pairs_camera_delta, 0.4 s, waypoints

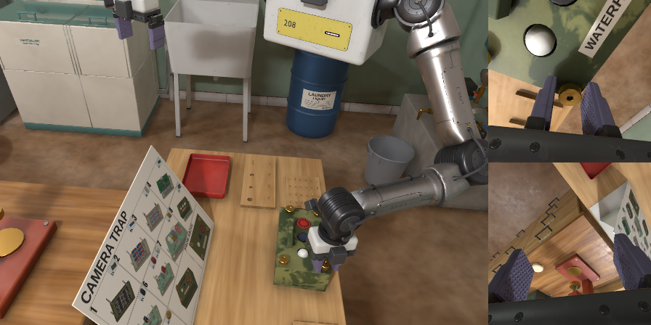R -246 -299 880, -4 78 63, 84 37 -40, 94. L 188 232 854, -4 78 63, 99 -7 15, 32. Base. Camera 803, 4 -78 -63

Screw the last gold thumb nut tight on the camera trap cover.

R: position x=+0 y=+0 z=+0 | L: position x=+0 y=+0 z=+0 rotation rx=+2.2 ry=-38.8 rz=-31.4 grip=-14 | base forward=+0 left=+0 turn_left=+0.0
